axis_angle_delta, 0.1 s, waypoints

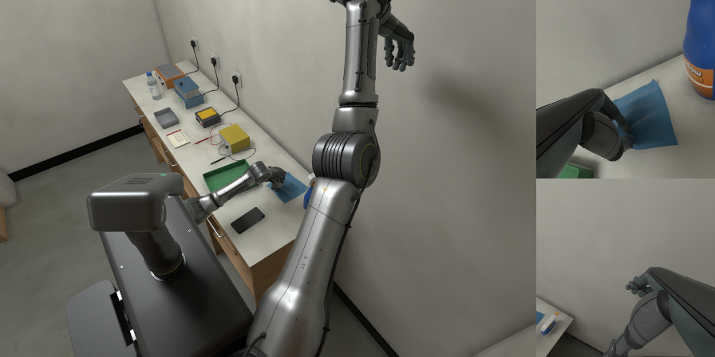R 699 122 1627, 0 0 -100, 100 0 0, 114, tips 18 -13 147, 25 124 148, 5 125 149, -15 125 145, -33 123 122. L 638 468 866, 2 2 -100, -93 -38 -2, 0, tips 18 -46 146, 19 -67 147, 8 -52 78, -12 -49 70, -25 -48 63. Camera 76 -340 2038, 35 57 -74, 83 -56 -3

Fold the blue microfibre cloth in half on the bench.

right position: 0.1 -0.1 0.0; rotation: 0.69 -0.48 -0.54 0.1; thumb: 0.0 0.0 0.0
left position: 0.0 0.0 -0.2; rotation: 0.10 0.47 -0.88 0.1; gripper: 0.3; thumb: -0.1 0.4 0.1; index: -0.1 -0.4 0.2; middle: 0.0 0.1 0.5; ring: 0.0 0.0 0.4; little: 0.1 0.1 0.4
